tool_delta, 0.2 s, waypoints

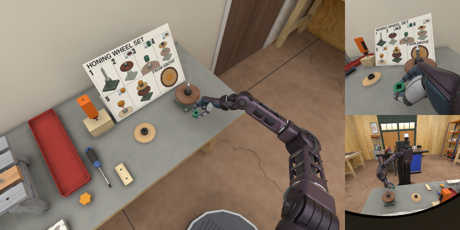R 101 756 445, -66 61 -43, -54 1 84, 12, tips 13 22 104, 13 56 105, 5 37 53, -8 34 48, -18 35 44. Base. Camera 846, -1 87 50, 100 1 0

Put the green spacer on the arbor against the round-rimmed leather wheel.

R522528465491500507488t503530487i505469485m500500500r500500500l500500499 B500500500
